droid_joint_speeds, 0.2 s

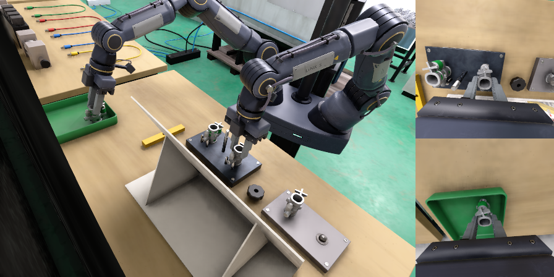R joints 34 45 21 54 -35 58 4, 626 -513 907, 32 -11 -94, 31 95 0, 31. L joints -33 53 -4 66 -15 72 19, 524 -50 926, 0 0 -100, 31 95 0, 31. Torso joints 455. Base. Camera 1045 99 1425, -67 -32 -67, -52 85 11

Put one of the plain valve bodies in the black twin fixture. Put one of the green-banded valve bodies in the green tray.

[0.00, 0.00, 0.00, 0.00, 0.00, 0.00, 0.00, 0.58, 0.00, 0.00, 0.00, 0.00, 0.00, 0.00, 0.00, 0.58, 0.000, 0.000, 0.000, 0.00]
